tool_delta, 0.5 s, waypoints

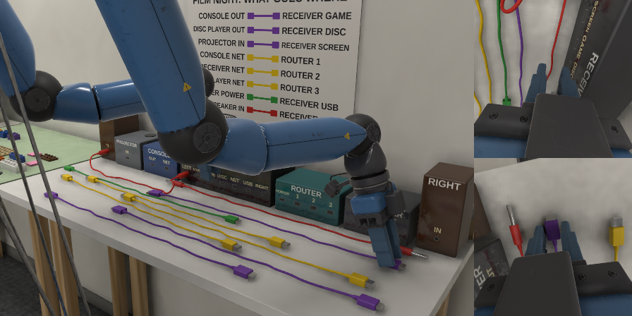R 273 407 746, 27 94 -20, -60 0 -80, 26. L -63 354 1059, 10 97 22, 59 -24 77, 22. Base. Camera 426, 0 29 96, 100 0 0

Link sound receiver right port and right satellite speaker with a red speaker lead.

R499500502500500500474 L500500500 B500500500
